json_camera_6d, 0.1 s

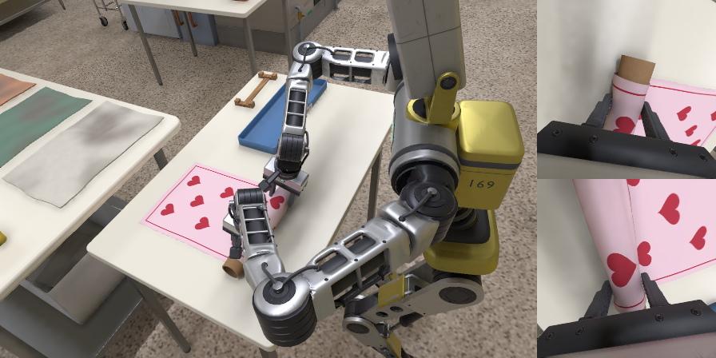R 37 50 1088, -8 60 80, -86 -44 24, 50. L -58 176 984, -9 60 79, -86 -44 24, 50. Base. Camera 1668, -13 -69 -71
{"right": {"position": [0.037, 0.050, 1.088], "rotation": [-0.498, 0.669, -0.552, -0.863, -0.442, 0.244], "gripper": 0.050}, "left": {"position": [-0.058, 0.176, 0.984], "rotation": [-0.496, 0.665, -0.559, -0.864, -0.442, 0.241], "gripper": 0.050}, "base": [0.000, 0.000, 0.000]}

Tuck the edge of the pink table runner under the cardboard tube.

{"right": {"position": [0.033, 0.048, 1.090], "rotation": [-0.498, 0.666, -0.555, -0.865, -0.339, 0.369], "gripper": 0.047}, "left": {"position": [-0.062, 0.175, 0.985], "rotation": [-0.496, 0.666, -0.557, -0.867, -0.342, 0.362], "gripper": 0.047}, "base": [0.000, 0.000, 0.000]}
